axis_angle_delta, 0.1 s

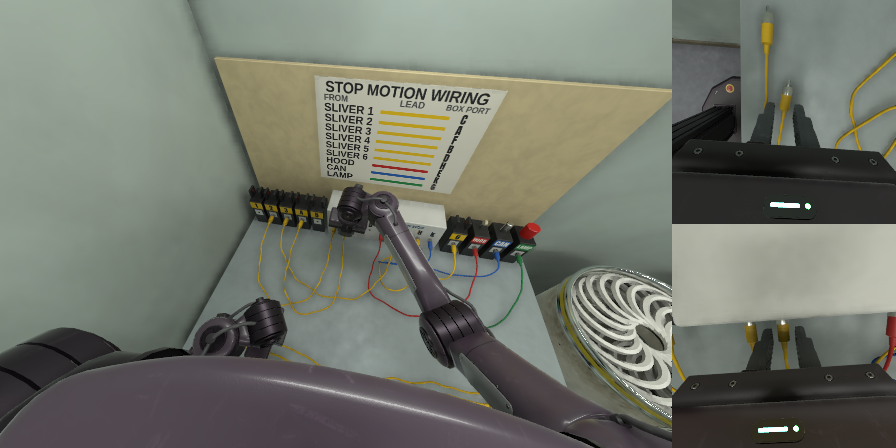R 570 59 68, 26 9 -96, -2 -99 -10, 26. L 215 213 44, 1 25 -97, 100 -4 0, 22. Base. Head 10 52. Camera 127 14 679, 61 11 -79, 17 -98 0

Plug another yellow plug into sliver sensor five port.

right position: 0.1 0.0 0.0; rotation: -0.26 0.95 -0.20 0.1
left position: 0.1 0.0 0.0
base: 0.0 0.0 0.0
